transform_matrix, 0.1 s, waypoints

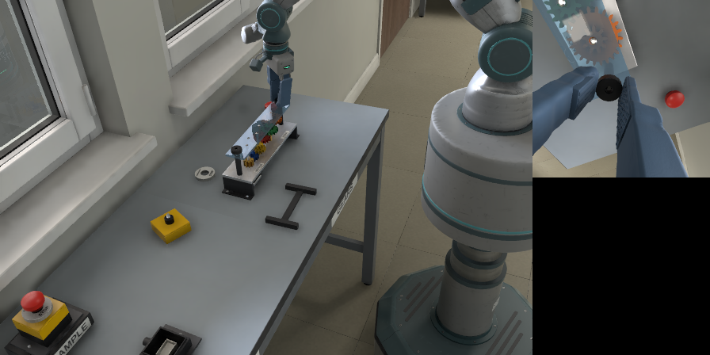R 559 179 130, 8 -3 -100, 93 -35 9, 26. Base. Camera -342 1108 858, 57 -55 -61, -73 -68 -8
matrix: 0.355 0.931 0.083 0.559 0.935 -0.354 -0.031 0.179 0.001 0.089 -0.996 0.130; gripper: 0.026
base: 0.000 0.000 0.000

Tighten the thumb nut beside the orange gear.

matrix: 0.451 0.889 0.079 0.559 0.893 -0.449 -0.040 0.178 0.000 0.088 -0.996 0.129; gripper: 0.000
base: 0.000 0.001 0.000
